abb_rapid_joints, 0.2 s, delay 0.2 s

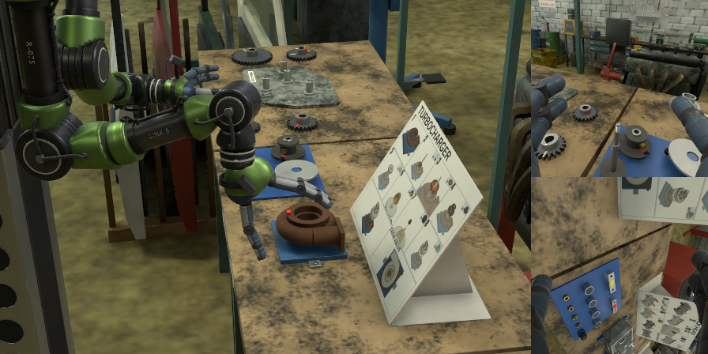R joints 7 -8 120 -10 -110 -14, 484 -294 221, 65 -9 -76, 76 15 63, 126, tips 0 -75 146, 12 74 147, -12 74 147. L joints 86 -37 102 87 -97 -25, 319 365 222, 88 48 0, 48 -88 0, 100, tips 0 59 145, 12 -58 147, -12 -58 147. Torso joints 839. Base. Camera 491 -1603 1028, -3 88 -48, 100 3 -2
T_ROB_R: MoveAbsJ [7.5,-8.5,120.1,-10.3,-109.7,-14.5], vmax, fine, tool0;
T_ROB_R: g_MoveTo 126.1;
T_ROB_R: Set_thumb [0.0,-74.9,145.6];
T_ROB_R: Set_index [11.5,73.7,146.7];
T_ROB_R: Set_middle [-11.5,73.7,146.7];
T_ROB_L: MoveAbsJ [85.7,-36.9,102.2,87.2,-96.5,-24.9], vmax, fine, tool0;
T_ROB_L: g_MoveTo 99.8;
T_ROB_L: Set_thumb [0.0,59.0,145.4];
T_ROB_L: Set_index [11.5,-57.9,146.7];
T_ROB_L: Set_middle [-11.5,-57.9,146.7];
Set_torso [838.5];
Set_base [0.0,0.0,0.0];

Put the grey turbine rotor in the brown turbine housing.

T_ROB_R: Set_index [11.5,73.6,146.8];
T_ROB_R: Set_middle [-11.5,73.6,146.8];
T_ROB_L: MoveAbsJ [86.3,-28.9,81.7,84.8,-97.1,-37.7], vmax, fine, tool0;
T_ROB_L: Set_thumb [0.0,58.9,146.0];
T_ROB_L: Set_index [11.5,-58.3,146.7];
T_ROB_L: Set_middle [-11.5,-58.3,146.7];
Set_base [-0.1,0.0,0.0];
